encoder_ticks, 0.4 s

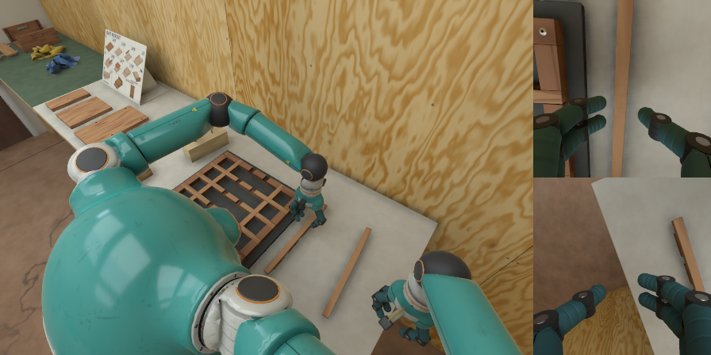R joints 71 124 -70 135 104 -68 -45, 267 -422 145, 0 0 -100, 28 96 0, 34, tips 0 -26 145, 12 25 146, -12 25 147. L joints 108 18 -90 84 -83 74 -3, 410 -101 65, 0 0 -100, 0 -100 0, 33, tips 0 26 145, 12 -25 146, -12 -25 147. Torso joints 465. Base. Camera -32 -346 794, 50 46 -73, 65 -76 -3
2860,3463,1247,3584,3237,1272,1537,34,0,-26,145,12,25,146,-12,25,147,3275,2257,1022,3005,1102,2886,2011,33,0,26,145,12,-25,146,-12,-25,147,465,0,0,2048

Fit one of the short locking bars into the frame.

2859,3463,1249,3587,3230,1273,1542,34,0,-25,145,12,25,146,-12,26,146,3268,2253,1016,3003,1094,2879,2014,34,0,26,145,12,-25,146,-12,-25,146,465,0,0,2048
